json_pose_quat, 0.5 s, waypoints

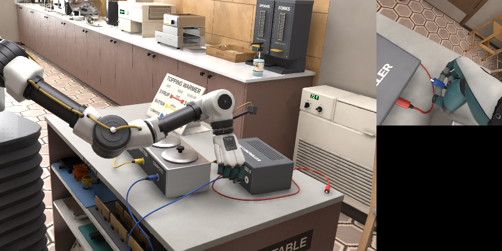R 420 -657 60, 19 19 -96, -46 -85 -26, 3, tips 17 33 107, 19 58 107, 6 45 62, -10 43 56, -22 41 51. Base. Camera -533 -1242 600, 74 58 -33, 63 -77 5
{"arm": {"position": [0.420, -0.657, 0.060], "rotation": [0.116, -0.959, 0.248, -0.069], "gripper": 0.003, "thumb": [0.017, 0.033, 0.107], "index": [0.019, 0.058, 0.107], "middle": [0.006, 0.045, 0.062], "ring": [-0.010, 0.043, 0.056], "little": [-0.022, 0.041, 0.051]}, "base": [0.000, 0.000, 0.000]}

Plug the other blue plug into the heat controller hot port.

{"arm": {"position": [0.438, -0.655, 0.041], "rotation": [0.121, -0.957, 0.259, -0.051], "gripper": 0.000, "thumb": [0.017, 0.036, 0.105], "index": [0.019, 0.053, 0.105]}, "base": [0.000, 0.000, 0.001]}
